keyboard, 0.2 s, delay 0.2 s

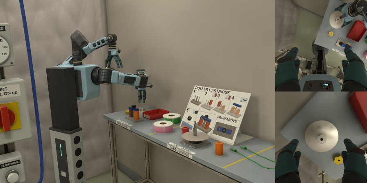R 14 488 2219, 0 100 0, -10 0 -99, 112, tips 19 -65 131, 19 65 131, -19 65 131, -19 -65 131. L -201 192 2182, 0 100 0, 81 0 -59, 112, tips 19 66 131, 19 -66 131, -19 -66 131, -19 66 131. Base. Camera 583, -1 18 98, 100 5 0

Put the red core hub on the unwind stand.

R> a2 f27 s1 x32 thumb 0 9 -1 index 0 -7 -1 middle 0 -7 -1 ring 0 7 -1
